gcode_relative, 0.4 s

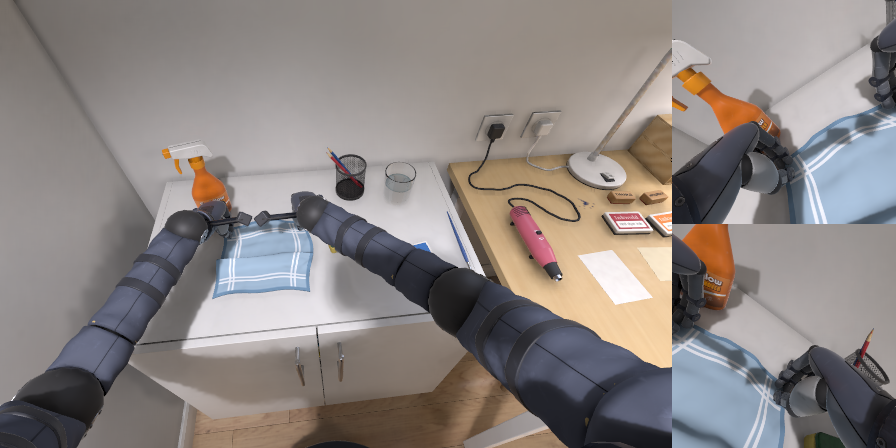R 682 21 777, 14 9 -99, 99 6 14, 2, tips 15 39 124, 21 56 126, 4 56 126, -12 56 122, -28 58 109. L 677 200 777, 15 -7 -99, -99 -6 -14, 3, tips 15 -38 124, 21 -55 126, 4 -56 126, -12 -56 122, -28 -58 109. Camera 126 -8 1444, 63 -7 -77, -11 -99 0

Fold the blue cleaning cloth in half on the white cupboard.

T1 G91 G1 X4.9 Y0.3 Z-0.2 A-0.1 B-0.3 C0.0 S2.5
T2 G91 G1 X5.0 Y0.6 Z-0.1 A0.0 B0.0 C0.0 S2.0
T2 M100 (thumb) -0.1 -1.1 -0.8
